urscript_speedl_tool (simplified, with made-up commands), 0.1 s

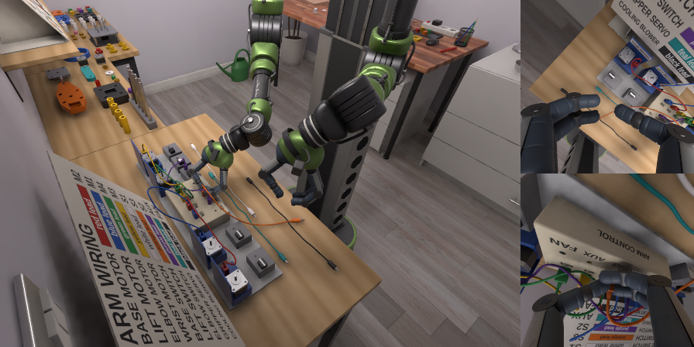R -151 638 576, -38 73 -57, 91 21 -35, 0, tips 0 -6 127, 12 -1 127, -12 13 131. L 64 474 412, -17 95 -25, -95 -9 29, 17, tips 0 18 130, 12 -17 130, -12 -16 130. Base. Camera 1502, 1 70 72, 100 -2 0

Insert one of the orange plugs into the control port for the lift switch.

right: speedl(in_tool([0.000, 0.000, 0.000, 0.00, 0.00, 0.00]), a=5)
right: rq_move(255)
right: set_thumb([0.000, 0.000, 0.000])
right: set_index([0.000, 0.000, 0.000])
right: set_middle([0.000, 0.000, 0.000])
left: speedl(in_tool([0.004, -0.001, 0.004, 0.00, 0.00, 0.00]), a=5)
left: rq_move(219)
left: set_thumb([0.000, 0.000, 0.000])
left: set_index([0.000, 0.000, 0.000])
left: set_middle([0.000, 0.000, 0.000])
set_base([0.000, 0.000, 0.00])
